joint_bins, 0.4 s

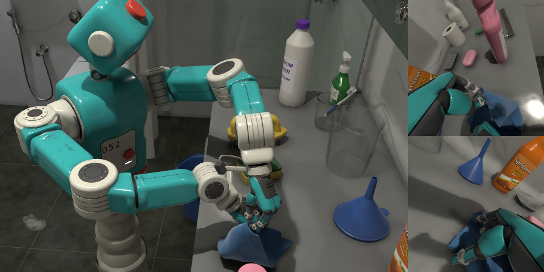R joints 93 4 -92 70 -103 48 -131, 414 120 24, -18 29 -94, 88 47 -2, 41, tips 10 -7 81, 10 58 84, 4 29 49, -6 26 43, -14 26 39. L joints 119 18 -108 60 107 -63 47, 474 42 124, -18 -27 -95, -98 0 19, 0, tips 8 -26 81, 11 -36 82, 4 -30 42, -6 -28 37, -14 -28 34. Torso joints 324. Camera 789 -336 654, -62 53 -58, 65 76 1

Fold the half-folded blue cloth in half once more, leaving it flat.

136 145 118 187 66 138 222 181 128 128 128 128 133 127 128 128 128 128 128 128 128 128 128 128 128 128 128 128 128 128 0 128 128 128 128 128 128 128 128 128 128 128 128 128 128 128 128
